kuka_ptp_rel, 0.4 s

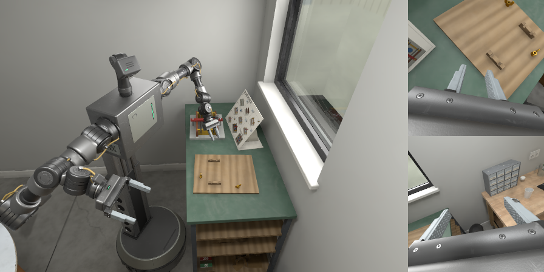R joints -28 79 74 133 -65 -5 -65, 460 -473 557, 93 21 -31, 21 -98 -1, 110. L joints 14 92 -64 126 -6 -18 -110, 362 430 136, 53 -29 -80, -48 -88 0, 40. Torso joints 928. Base. Camera 853 -840 1229, -32 71 -62, 91 42 0

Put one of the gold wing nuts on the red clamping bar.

R: PTP_REL {A1 -0.02, A2 0.04, A3 -0.05, A4 -0.03, A5 0.05, A6 -0.03, A7 -0.01}
L: PTP_REL {A1 12.17, A2 -15.63, A3 5.44, A4 3.09, A5 -29.25, A6 -4.47, A7 0.41}
